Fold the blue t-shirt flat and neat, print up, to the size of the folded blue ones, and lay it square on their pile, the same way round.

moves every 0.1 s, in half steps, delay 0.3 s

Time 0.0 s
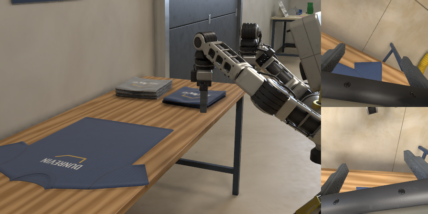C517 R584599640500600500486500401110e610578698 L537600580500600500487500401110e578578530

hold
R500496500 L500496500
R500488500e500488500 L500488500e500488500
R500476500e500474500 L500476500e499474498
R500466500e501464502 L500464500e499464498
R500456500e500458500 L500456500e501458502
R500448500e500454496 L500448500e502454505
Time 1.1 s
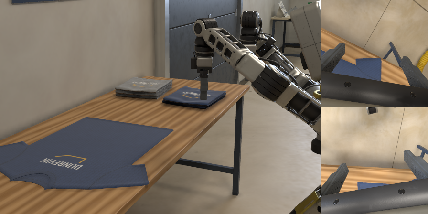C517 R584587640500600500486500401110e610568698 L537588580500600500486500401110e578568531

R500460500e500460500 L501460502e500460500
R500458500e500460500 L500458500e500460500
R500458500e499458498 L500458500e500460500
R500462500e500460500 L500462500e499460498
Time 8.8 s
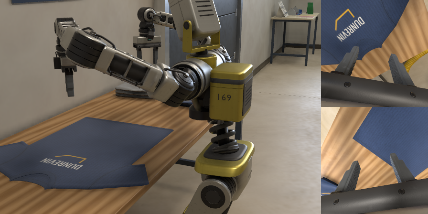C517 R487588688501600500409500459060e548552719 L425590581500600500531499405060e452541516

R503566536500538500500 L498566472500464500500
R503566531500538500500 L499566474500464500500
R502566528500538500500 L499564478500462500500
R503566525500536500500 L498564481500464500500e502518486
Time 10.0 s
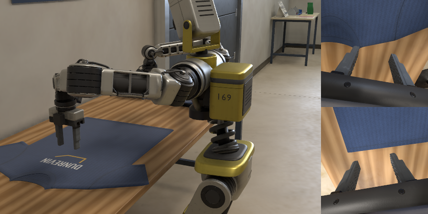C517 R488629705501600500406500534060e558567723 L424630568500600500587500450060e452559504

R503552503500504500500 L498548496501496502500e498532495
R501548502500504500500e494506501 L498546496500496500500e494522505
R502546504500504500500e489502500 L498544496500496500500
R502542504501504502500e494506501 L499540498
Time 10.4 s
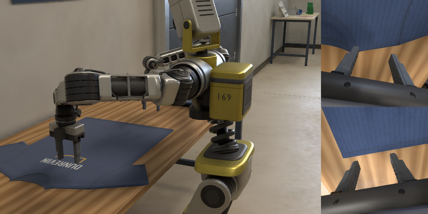C517 R489643707500600500408500539060e558571723 L423644566500600500589500454060e451564504

R500538500 L499536498500498500500
R500534500500502500500 L500530500500498500500
R500528500 L500526500
R500516500 L500516500500498500500
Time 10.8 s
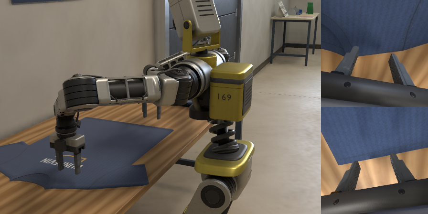C517 R490653707500600500409500541060e555572723 L423653566500600500590500456060e449568505

hold
R500500500
hold
L500500500
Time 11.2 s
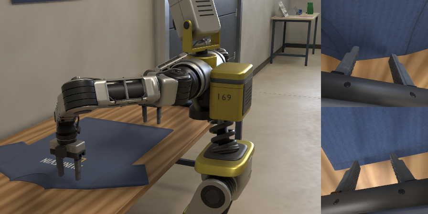C517 R490657707501600500409500542060e554574723 L423657566500600499591500458060e448570507

R500510500 L500510500
R500520500498502501500 L500520500503500501500
R500524500 L502524499
R500520500 L502522499
R500512500
L500504500
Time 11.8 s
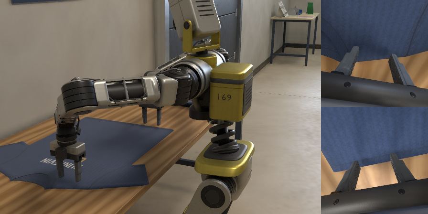C517 R490660707500600500410500543060e553574723 L423659566500600500591500458060e448571507

hold
hold
R500502500
R500504500 L500502500
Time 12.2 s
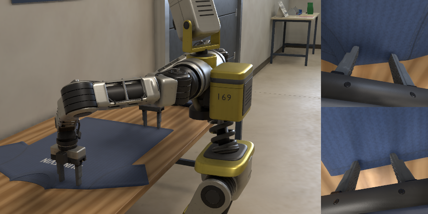C517 R490662707500600499410500543060e552575723 L423662566500600501591501458060e448572507

R500506500 L500504500
R500506500
R500506500
R500504500 L501502502
R500504500
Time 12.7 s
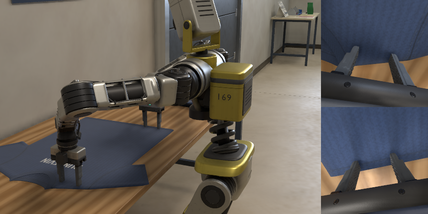C517 R490663707500600499410500543060e552576723 L423663566500600501591501458060e448572508

R500506500 L500502500
L500502500
hold
L498502501
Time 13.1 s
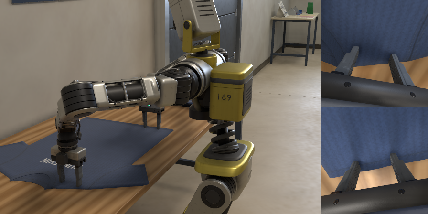C517 R490664707500600499410500543060e552576723 L423663566500600501591500458060e448573508

hold
hold
L500500500
hold
L500502500
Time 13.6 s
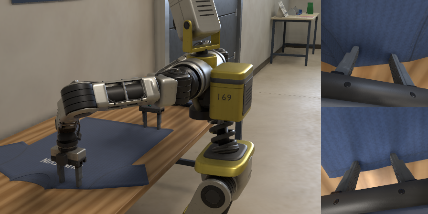C517 R490664707500600500410500543060e552576723 L423664566500600501591501458060e447573508

R500506500
L500504500
hold
R500506500500500500500
L500504500
R500508500
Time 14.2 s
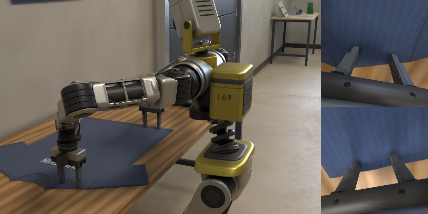C517 R490664707500600500410500543060e552576723 L423664566500600501591501458060e447573508

L500504500
R500506500
hold
L500506500
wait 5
R500508500500500500492 L500506500500500500492
hold
hold
R502506499
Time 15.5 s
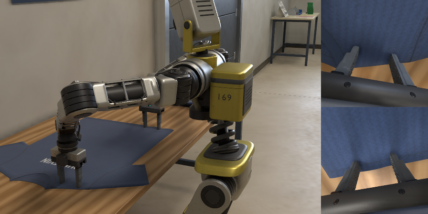C517 R490664707500600500410500543060e552576723 L423664566500600501591500458060e447573508

R502506499500500500495 L500504500500500500495
R500508500
L500506500
hold
R503508501500500500494 L500506500500500500494
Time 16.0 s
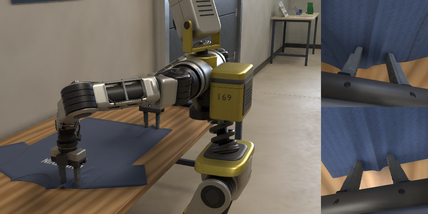C517 R490664707500600500410500543047e552576723 L423664566500600501591501458048e447573508

hold
hold
hold
R501508502500500500495 L501506497498500501495
hold
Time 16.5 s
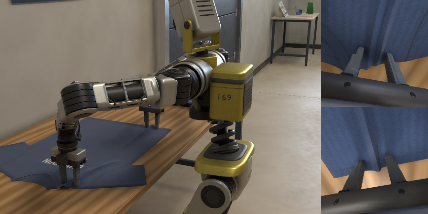C517 R489664707499600500410499543042e552576723 L423664566500600501591501457042e447573508

R503510501 L500506500
hold
R503508501499500498494 L500506500499500498494
hold
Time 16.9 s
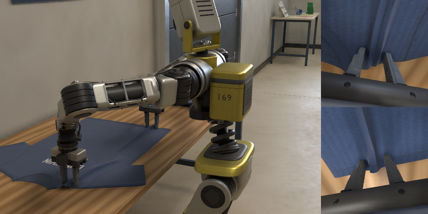C517 R489664707499600500410499543037e552576723 L423664566499600501591501457037e447573508

L499506498500500500500
hold
R501508502500500500494 L501506497500500500494
hold
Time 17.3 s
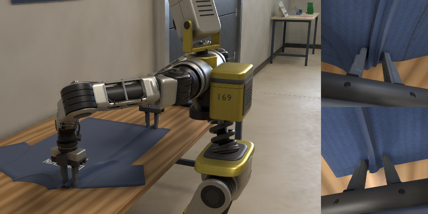C517 R490664707500600500410500543031e552576723 L423664566500600500590500457031e447573508

hold
hold
R503510501500500500494 L500506500500500500495
hold
R503508501
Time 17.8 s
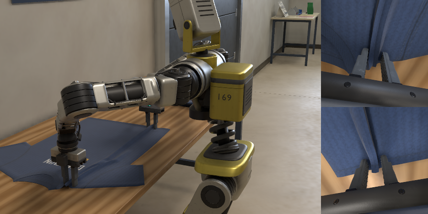C517 R489664707499600500410500543025e552576723 L423664566500600501590501457025e447573508

L501508497
R502510499499500498494 L501508497497500499493
hold
L500506500
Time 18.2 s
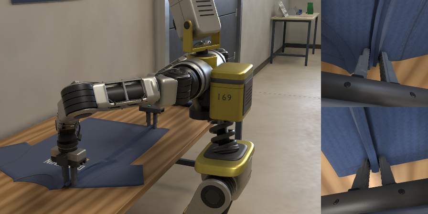C517 R489664707499600500410499543020e552576723 L423664566499600501590501457021e447573508

R503508501
R503508501500500500495 L500508500500500500496
hold
R502510499 L501506497
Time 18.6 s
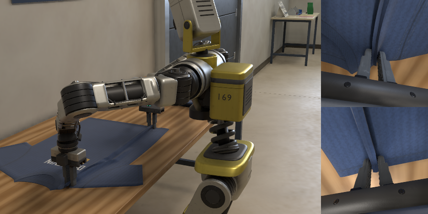C517 R489664707499600500410500543015e552576723 L423664566500600500590501457014e447573508

R498502501500500500500 L498500501
hold
R500502500
R502502499500500500504
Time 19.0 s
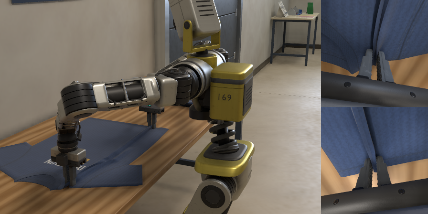C517 R489664707499600500410499543010e552576723 L423664566499600501590501457011e447573508

L500502500
R500502500500500500497 L500502500500500500497
L500502500500500500490
L500502500500500500497
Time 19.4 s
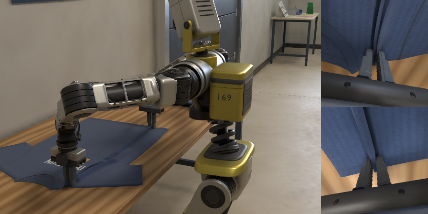C517 R489664707499600500410499543014e552576723 L423664566500600501590501457010e447573508

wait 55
R499494503 L498494501
R495484504 L495484502
R489476505500500500495 L491474504501500502500
R487470506501500502500 L488470503
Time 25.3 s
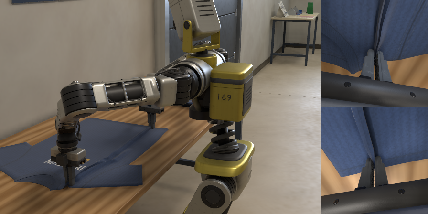C517 R489664707499600500410499543005e552576723 L423664566499600501590501457005e447573508

R488464508 L486466504501500502500
R488462508501500502500 L485460507501500502500
R486458508 L485456507501500502500
R484456507501500502500 L485456505501500502500
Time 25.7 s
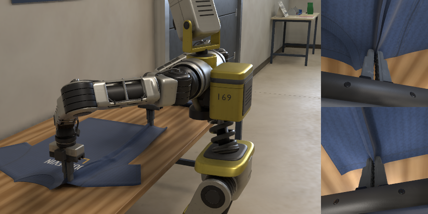C517 R488659708499600500410499543003e552575723 L421660567499600501590501457005e448572508

R484456509 L485456505
R486458508 L485456505499500503500
R484458509501500502500 L485458505
R485460507 L485460507501500502500
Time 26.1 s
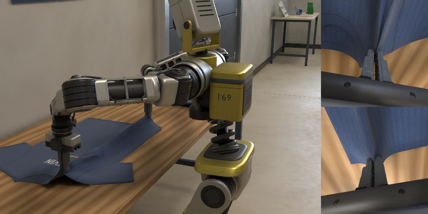C517 R485652710498600501410498543003e553573723 L419652568498600502590503457005e448569507

R487464506503500501500 L487464506e500482504
R490468507 L489468505501500502500
R492474506 L490474502
R494480505501500502500 L492480501
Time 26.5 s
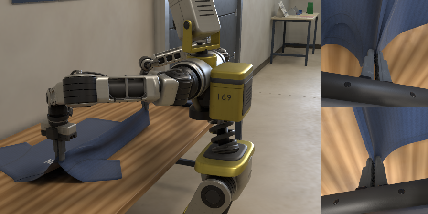C517 R481641712496600501410496543003e553571723 L415641569496600502590504457005e449566507

R496490502 L496488502
hold
R500500500 L500500500
hold
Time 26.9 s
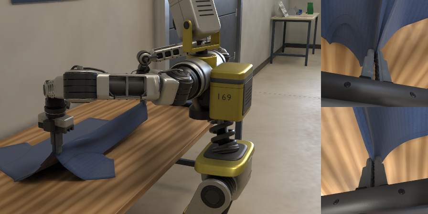C517 R480636713496600502410496543003e552569723 L413636570496600502590505457005e449563507

hold
hold
hold
hold
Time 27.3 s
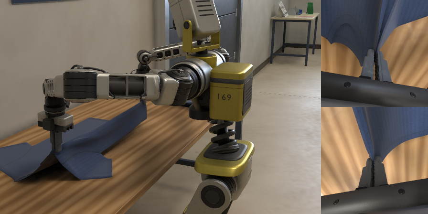C517 R479635713495600502410495543003e552569723 L413635570495600502590505457005e449563507

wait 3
R495492504 L495492502501500502500
R490482507 L489484505
R485474507501500502500 L485476507501500502500
R482472508e490484498 L482472508
R478468510501500502500 L480466509501500502500
R476464511501500502500 L478464510502498504500
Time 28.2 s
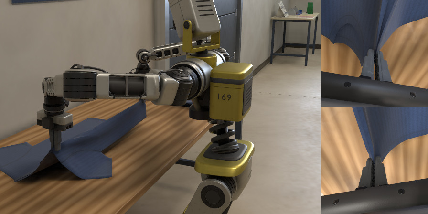C517 R478633713495600502410495543003e552568723 L412633571495600503590506457005e449563508

R476460511502500504500 L474460511
R475458513 L473458512500500504500
R473456514502500504500 L473456512
R471454513 L473454512502500504500
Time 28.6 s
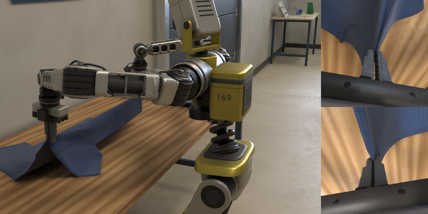C517 R474627715494600502410494543003e549565722 L407626573493600504590507458005e448561510

R471454513503500503500 L471454513
R471454513 L471454513502500504500e494478525
R472456515502500504500 L471456513e495476524
R473456514 L473458512500500504500
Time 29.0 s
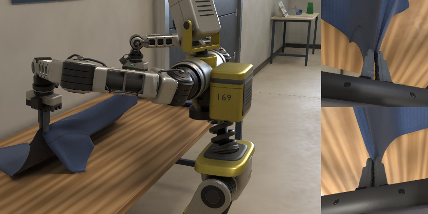C517 R468617718492600503410491542003e545563721 L401617575491600504590510458005e447558514

R474460511502500504500 L474460511
R476464511 L476462511502500504500
R478466510 L478466510
R481468511503500501500 L482470508
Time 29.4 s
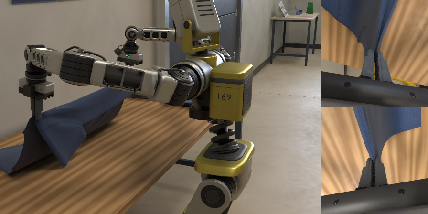C517 R462607721490599504410489542003e540559720 L395607578489599505590512458005e445553519

R484474509503500503500 L485476507501500502500
R489480505 L487480506
R495490502 L493488503
hold
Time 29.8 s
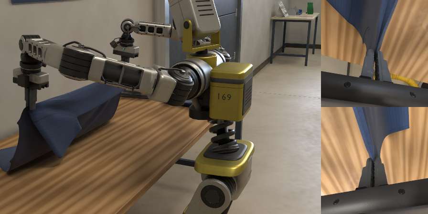C517 R457600723489599505410488542003e535556718 L390600580488599506590513458005e444551523

hold
hold
hold
hold
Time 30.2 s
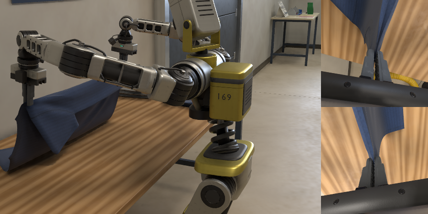C517 R455597724488599506410486542003e533555717 L389597581488599506590514458005e444550525

hold
hold
hold
hold
